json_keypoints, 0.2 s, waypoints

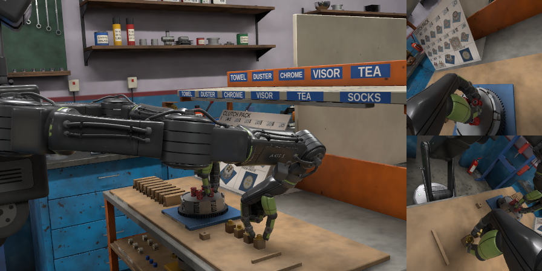R 512 -316 46, 0 1 -100, -50 86 1, 8, tips 15 30 125, 15 63 125, 6 43 74, -10 40 66, -21 39 59. L 533 -67 91, 1 -2 -100, -82 -57 0, 10, tips 15 -35 124, 24 -59 126, 6 -60 125, -10 -42 59, -21 -40 54. Base. Camera -30 -1052 398, 48 87 -14, 87 -49 -5
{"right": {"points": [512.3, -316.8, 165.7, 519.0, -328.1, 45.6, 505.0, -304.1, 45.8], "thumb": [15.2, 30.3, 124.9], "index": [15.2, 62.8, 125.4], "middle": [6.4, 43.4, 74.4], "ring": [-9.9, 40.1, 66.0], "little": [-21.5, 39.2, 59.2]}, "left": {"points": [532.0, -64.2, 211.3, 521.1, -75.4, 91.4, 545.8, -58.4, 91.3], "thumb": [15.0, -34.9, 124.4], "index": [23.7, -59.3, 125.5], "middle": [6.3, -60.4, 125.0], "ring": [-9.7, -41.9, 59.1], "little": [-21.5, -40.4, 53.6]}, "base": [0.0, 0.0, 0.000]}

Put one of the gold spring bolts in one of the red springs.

{"right": {"points": [512.4, -317.2, 165.9, 519.0, -328.5, 45.8, 505.2, -304.2, 46.0], "index": [15.8, 62.8, 125.6], "middle": [6.3, 43.5, 73.8], "ring": [-9.9, 40.2, 66.2], "little": [-20.5, 39.1, 58.9]}, "left": {"points": [531.8, -64.0, 211.4, 525.0, -72.4, 91.5, 541.5, -61.1, 91.4], "thumb": [15.9, -40.4, 123.1], "index": [23.4, -55.7, 123.9], "middle": [6.2, -57.8, 125.5], "ring": [-9.9, -41.1, 59.9], "little": [-21.2, -40.4, 53.4]}, "base": [-0.5, 0.2, 0.000]}
